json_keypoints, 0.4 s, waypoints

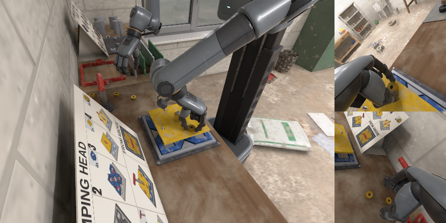R 529 -255 915, 0 0 -100, 96 26 0, 45, tips 17 16 124, 26 78 125, 6 78 125, -15 78 121. L 539 133 862, 0 0 -100, 71 -70 0, 12, tips 18 -26 124, 25 -63 125, 6 -45 64, -14 -43 57. Camera 907 402 1324, -51 -55 -66, -75 66 2
{"right": {"points": [529.1, -254.8, 1034.6, 497.1, -263.5, 914.7, 560.2, -246.2, 914.5], "thumb": [17.0, 15.8, 123.7], "index": [26.4, 77.7, 124.6], "middle": [5.6, 77.8, 124.8], "ring": [-15.4, 78.3, 120.9]}, "left": {"points": [538.3, 132.5, 981.9, 549.9, 121.9, 861.9, 527.3, 144.2, 861.9], "thumb": [17.7, -25.8, 123.7], "index": [25.0, -63.2, 124.9], "middle": [5.6, -44.9, 63.7], "ring": [-13.6, -42.9, 56.8]}}

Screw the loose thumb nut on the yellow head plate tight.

{"right": {"points": [527.9, -255.7, 1034.7, 496.0, -263.5, 914.6, 560.3, -246.1, 914.8], "thumb": [16.3, 15.0, 123.8], "index": [26.5, 78.6, 124.3], "middle": [5.6, 78.0, 124.8], "ring": [-15.5, 78.5, 120.9]}, "left": {"points": [537.8, 128.2, 981.0, 556.3, 126.5, 861.1, 519.7, 130.7, 861.0], "thumb": [17.6, -22.0, 122.7], "index": [25.2, -68.3, 124.0], "middle": [5.6, -45.0, 63.6], "ring": [-13.5, -43.0, 56.8]}}
